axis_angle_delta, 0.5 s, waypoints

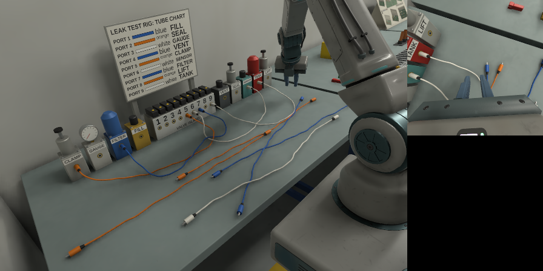R 518 -386 940, 18 -38 -91, -92 -40 -1, 23. Base. Camera -41 506 1353, 68 -51 -52, -65 -75 -12

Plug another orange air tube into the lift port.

position: -2.5 -4.1 -4.9; rotation: -0.08 0.06 -1.00 5.0
base: 0.0 0.0 0.0
